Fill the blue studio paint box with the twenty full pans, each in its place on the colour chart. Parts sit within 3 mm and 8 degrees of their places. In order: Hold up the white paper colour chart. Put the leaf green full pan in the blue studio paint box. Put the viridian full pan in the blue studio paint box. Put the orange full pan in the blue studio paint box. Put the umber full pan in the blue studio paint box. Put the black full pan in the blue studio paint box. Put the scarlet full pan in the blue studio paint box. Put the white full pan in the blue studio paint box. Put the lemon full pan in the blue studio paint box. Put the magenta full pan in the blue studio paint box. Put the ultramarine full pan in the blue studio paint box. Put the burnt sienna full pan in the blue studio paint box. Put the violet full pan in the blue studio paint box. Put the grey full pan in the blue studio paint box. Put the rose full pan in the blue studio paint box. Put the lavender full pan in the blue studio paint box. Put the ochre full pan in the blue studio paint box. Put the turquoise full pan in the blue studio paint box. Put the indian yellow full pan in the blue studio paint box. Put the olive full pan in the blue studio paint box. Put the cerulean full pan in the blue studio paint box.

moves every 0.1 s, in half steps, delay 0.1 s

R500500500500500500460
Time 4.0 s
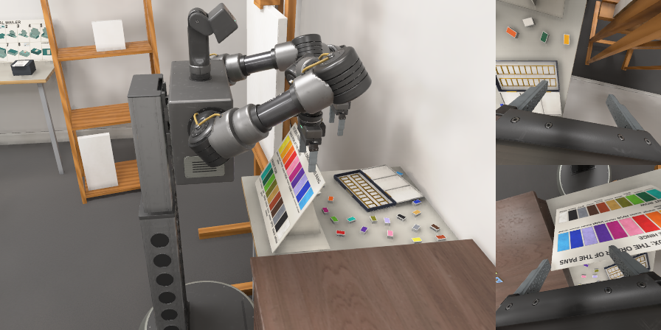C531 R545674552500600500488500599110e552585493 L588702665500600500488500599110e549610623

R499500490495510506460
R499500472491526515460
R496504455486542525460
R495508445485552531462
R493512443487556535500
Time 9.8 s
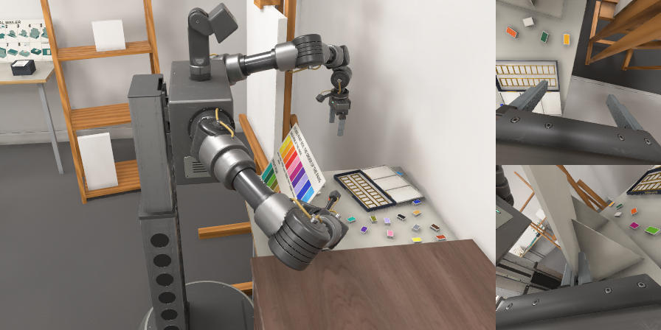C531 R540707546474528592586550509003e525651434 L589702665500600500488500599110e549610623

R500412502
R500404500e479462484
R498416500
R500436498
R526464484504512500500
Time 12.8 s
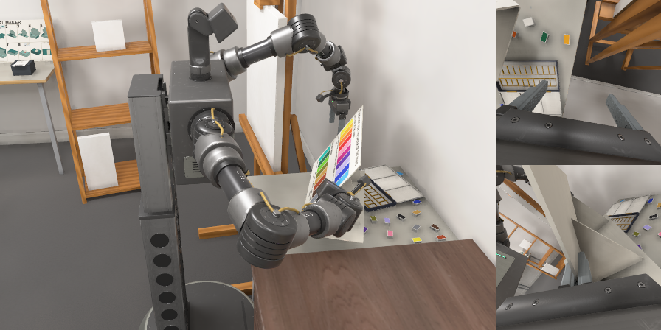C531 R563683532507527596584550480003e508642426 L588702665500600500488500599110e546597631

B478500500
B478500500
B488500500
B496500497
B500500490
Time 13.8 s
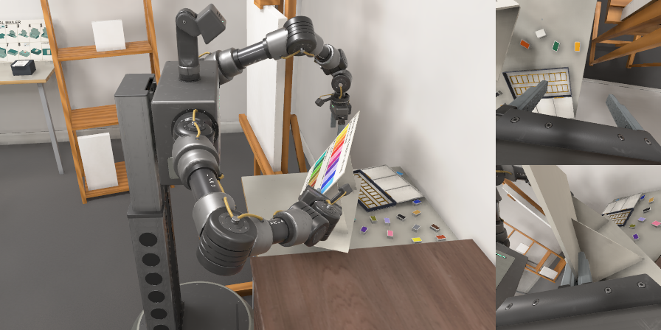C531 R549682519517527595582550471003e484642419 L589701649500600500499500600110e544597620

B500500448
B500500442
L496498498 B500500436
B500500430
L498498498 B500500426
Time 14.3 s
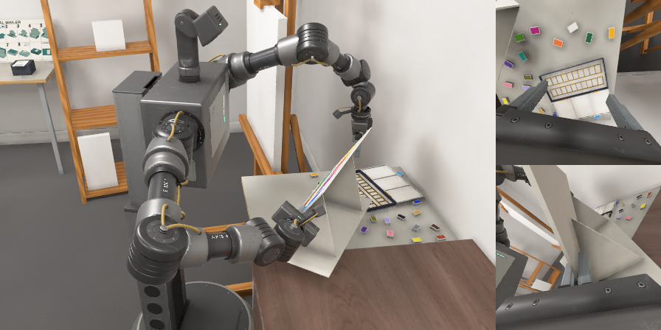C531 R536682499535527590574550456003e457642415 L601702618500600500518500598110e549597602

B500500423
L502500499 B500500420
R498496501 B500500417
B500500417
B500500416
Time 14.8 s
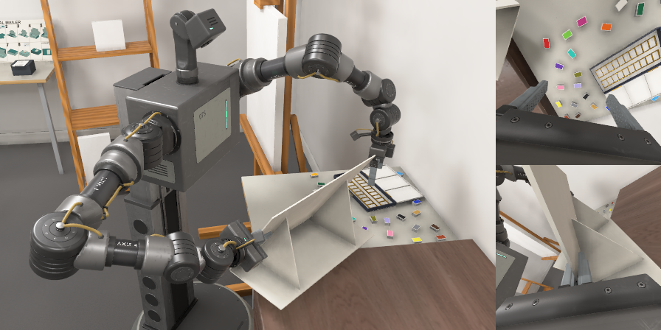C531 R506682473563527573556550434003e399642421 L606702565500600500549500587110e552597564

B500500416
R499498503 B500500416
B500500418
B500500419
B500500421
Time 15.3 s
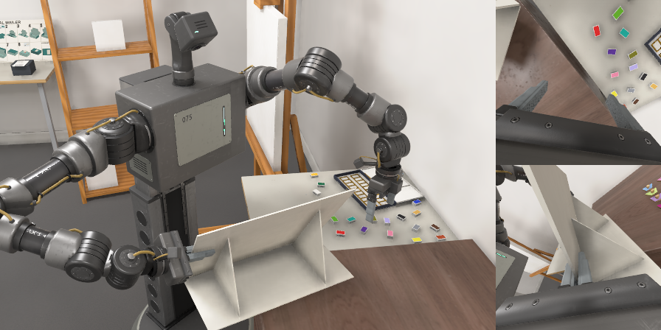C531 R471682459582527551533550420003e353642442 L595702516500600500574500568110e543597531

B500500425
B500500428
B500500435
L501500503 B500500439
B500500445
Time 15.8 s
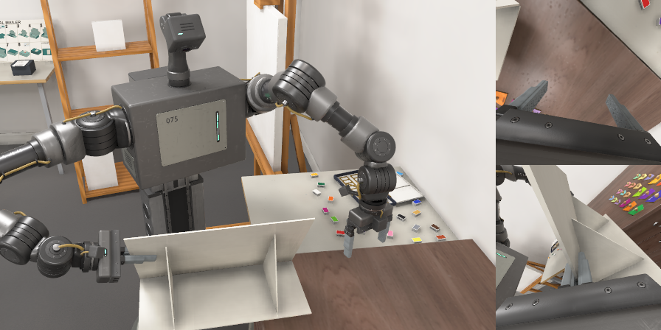C531 R440682456592527528511550414003e322642470 L574702479500600500588500547110e528597507

R504496502 B500500450
B500500457
L501498503 B500500465
R502498501 L503500503 B500500472
B500500479
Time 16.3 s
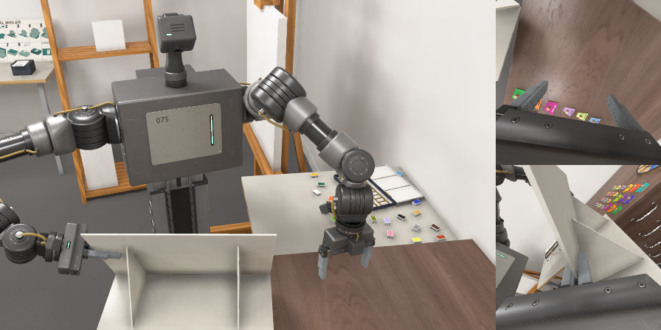C531 R422682458595526514498550413003e307642489 L558702461500600500595500533110e516597496

B500500486
R504498501 L504500501e507494504
hold
hold
hold
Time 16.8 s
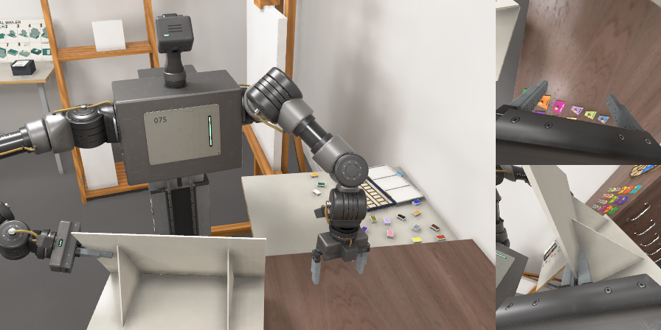C531 R419682459596527511496550414003e305642492 L555702458500600500595500530110e515597494

hold
hold
L506500537500486500460e482504497
L516502575500472500460e468506497
L520502604500462500460e479496502
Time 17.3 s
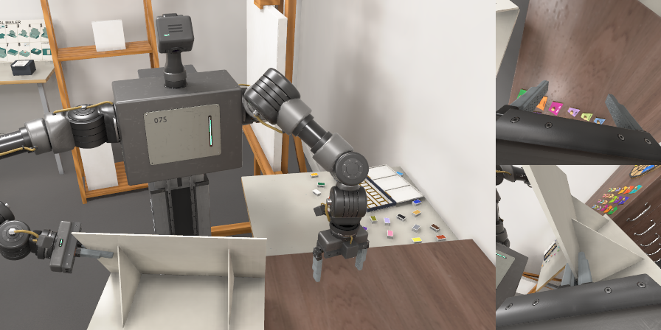C531 R420683458596527511496550414003e305642492 L557702463500600500593500537100e514597494

L521502614500458500460
L521508623500456500460
L519518622500456500474
L517526620502454501500e539498503
L519532620502454501500e556504502
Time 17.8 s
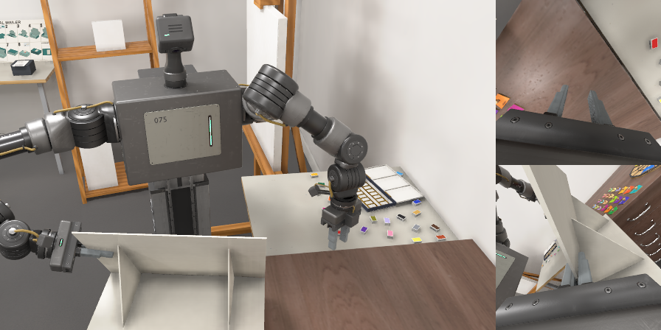C531 R420682459596527511496550414003e305642492 L562705497500600499568500573038e516595495

L520536618502456501500e571514500
L522540617502456501500e585524502
L523540615500456500500e598530506
L523540613500456500500e610538515
L523544615500454500500e624546525
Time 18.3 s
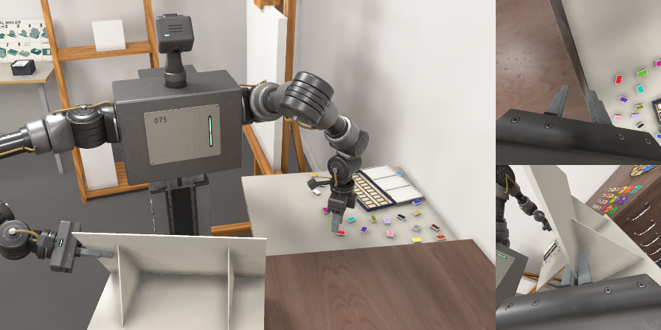C531 R420682458596527511496550414003e305642492 L567715525500600500537500593038e534599496

L523548613502454501500e631554538
L522552611502456501500
L518558609500456500500
L516564604501456498500
L513562599501456498500
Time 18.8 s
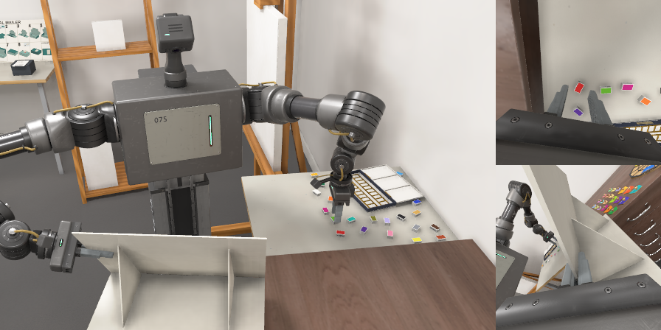C531 R420682459596527511496550414003e305642492 L573731557500600500492500600038e575620511

L513554583500462500500
L511542562500472500500
L506530535
L501520511500496500500
hold
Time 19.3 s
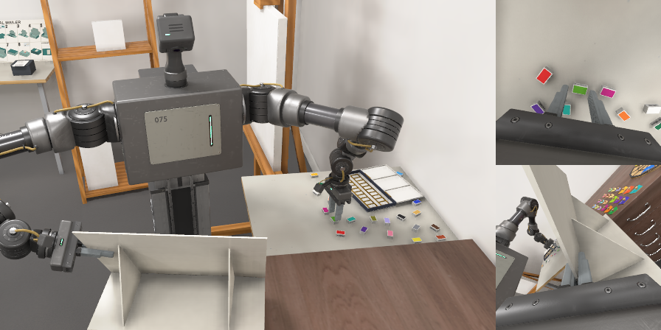C531 R420682459596527511496550413003e305642492 L576741572500600500471500596038e588633524

hold
hold
L499500502
hold
L503504505
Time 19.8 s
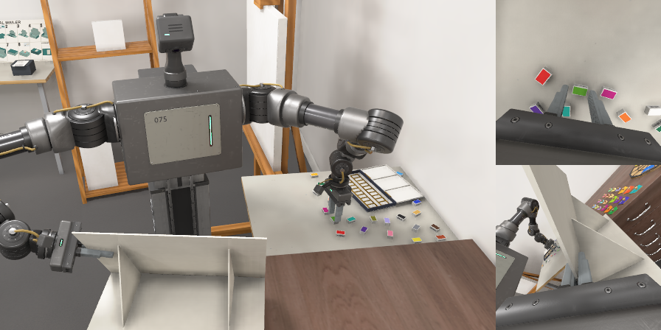C531 R420682459596527511496550413003e305642492 L576742571500600500471500596038e588634524

L505510510
L504514507
L503516503500498500500
L502516501
L501512502
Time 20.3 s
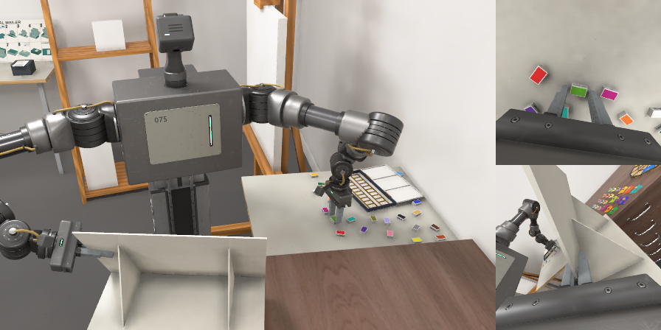C531 R420682459596527511496550413003e305642492 L577745573500600500470500595038e589638525

L501506502
hold
hold
L500500500500500500487
hold
hold
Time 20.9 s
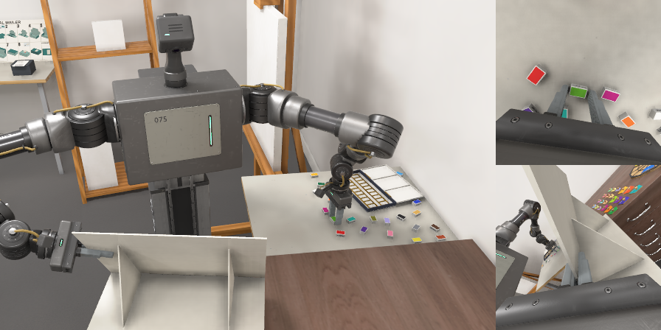C531 R420682459596527511496550414003e305642492 L577746573500600500470500595031e589639525

hold
hold
L500500500500500500495
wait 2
L500484500
L501470504500498500500
L509470526499480498500
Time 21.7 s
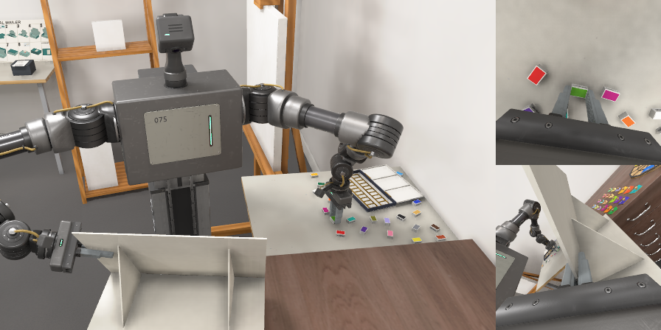C531 R420682459596527511496550414003e305642492 L577745573500600500470500595029e589638525

L520478552499460496500
L533482572499444496500e544484579
L541480583499436496500
L535482587502432494500
L531486586502432492500
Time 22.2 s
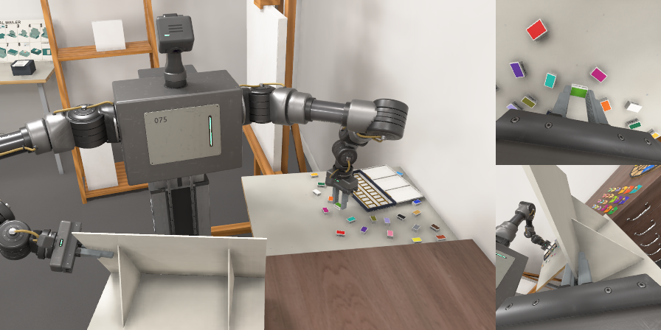C531 R420682459596527511496550414003e305642492 L583739587503600500436502577029e597632540

L531490586502432492500
L533492587504432495500
L536496590506432495500
L539500588506432495500
L538504586506432495500
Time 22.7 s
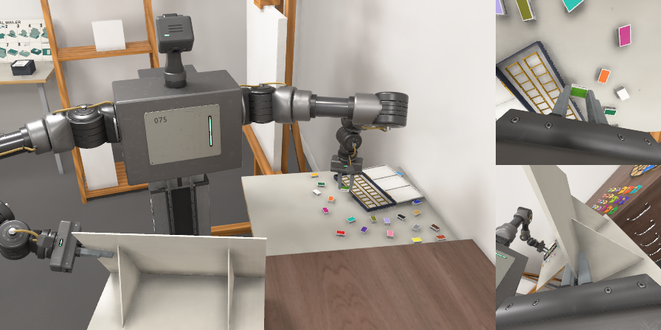C531 R420682459596527511496550414003e305642492 L592736610506600506403505523029e603633557

L536504583506432495500
L531504572505442497500
L522506554505456497500
L512512531502476499500
L504514509
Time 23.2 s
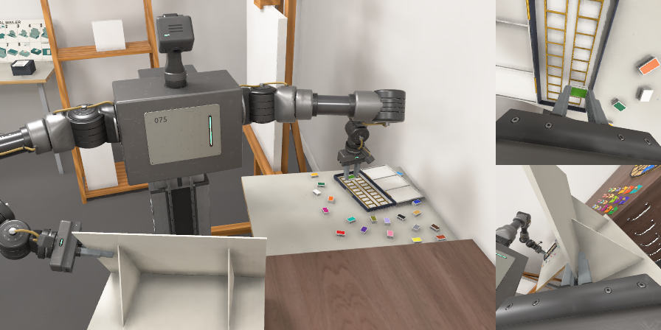C531 R420682459596527511496550413003e305642492 L601737630503599513405507469029e605636569

L500510500
hold
hold
hold
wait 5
L502520507
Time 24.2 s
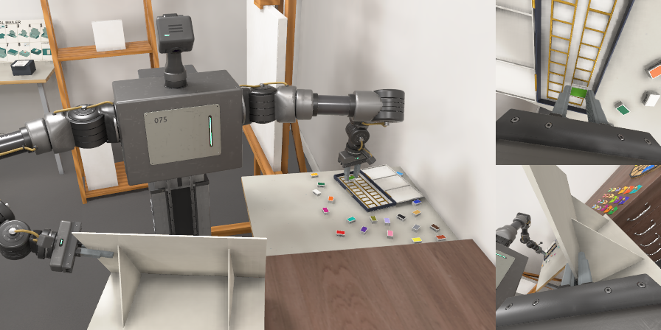C531 R420682459596527511496550414003e305642492 L602739631503599514406508466029e606636571

L504536509
L499528502
L496510493498500499500
L496506493489500503500
L499510496477500506515
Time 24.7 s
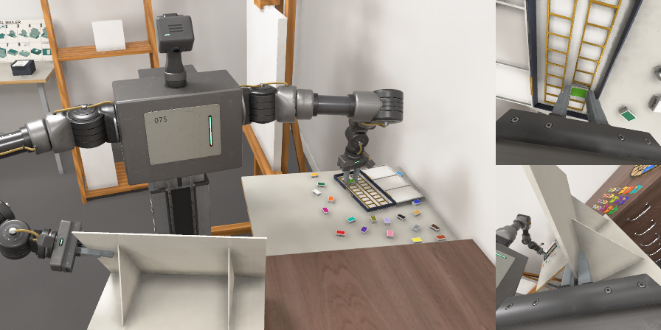C531 R420682459596527511496550413003e305642492 L602744631503599513406507466029e606638575

L501508502478500504509
L501504504485500502500
R500498500
hold
hold
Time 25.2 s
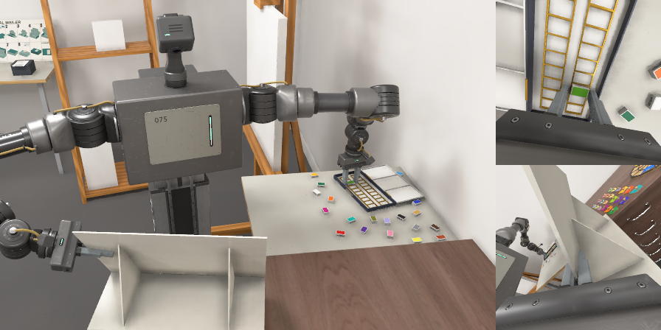C531 R420682459596527511496550413003e305642492 L602746632500600500406500466038e606638584

hold
hold
hold
hold
hold
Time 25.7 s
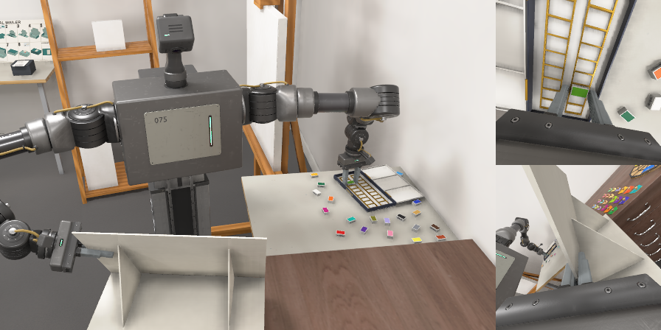C531 R420682459596527511496550413003e305642492 L602746632500600500406500466038e606638584

L501482498
L494468498500504500500
L465468498504518501500
L434478499510534503500
L405486497513548504500
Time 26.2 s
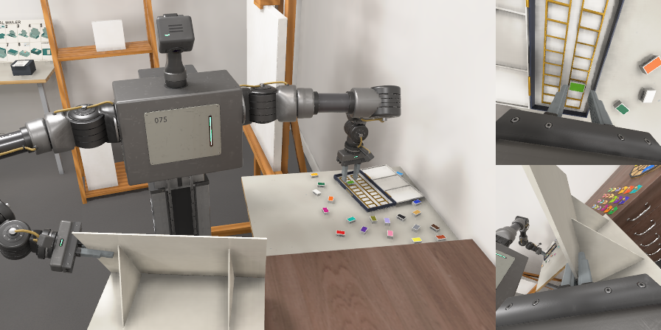C531 R420682459596527511496550413003e305642492 L599741631500600501404500471038e606637580

L393492494516554503500
L406498496514548502500
L428506498510538501500
L461514499
L487516500502506501500
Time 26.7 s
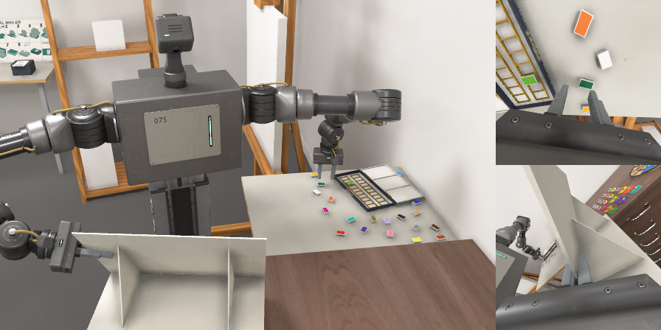C531 R420683458596527511496550414003e305642492 L574739630502599514401500515038e606640580

L500510500
L500504500
hold
hold
L498516499
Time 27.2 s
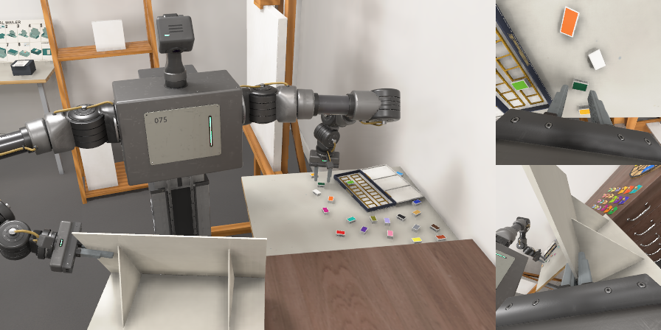C531 R420683458596527511496550414003e305642492 L573741630502599514401500516038e606640581

L497530497
L497526497
L498514499
L500506500
hold
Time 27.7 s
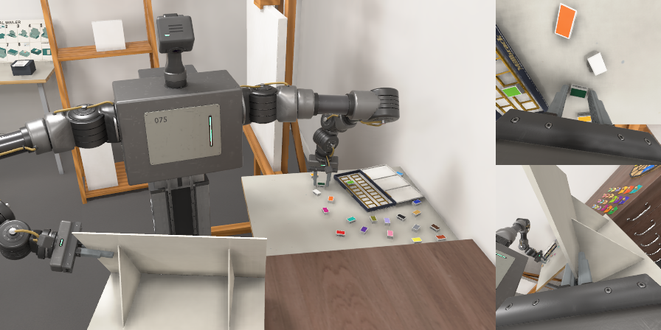C531 R420682459596527511496550414003e305642492 L573746630502599514401500516038e606641584

hold
L500500500500502500487
hold
hold
hold
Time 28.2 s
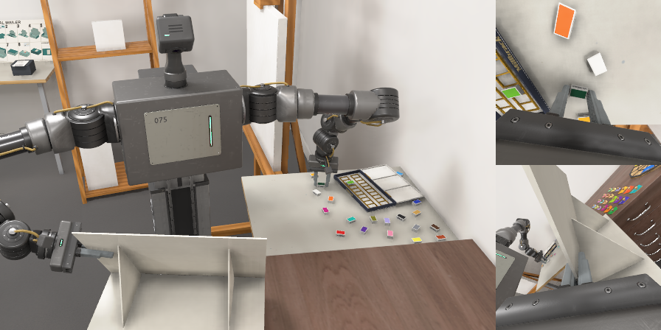C531 R420682459596527511496550414003e305642492 L573746630502599514401500517029e606641583

hold
L500500500500500500495
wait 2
L500482500
L506464500500496500500
L530464505503482497500
L559472513508464494500
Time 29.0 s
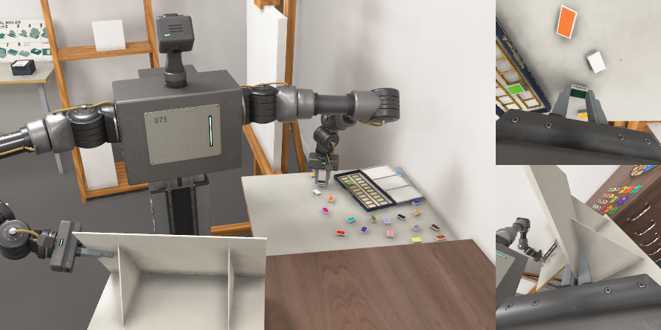C531 R420682459596527511496550413003e305642492 L574742630502599514401500514029e606640578

L588482521510450493500
L603488526514446494500
L595496523514452494500
L572504517512462495500
L538510511507478496500
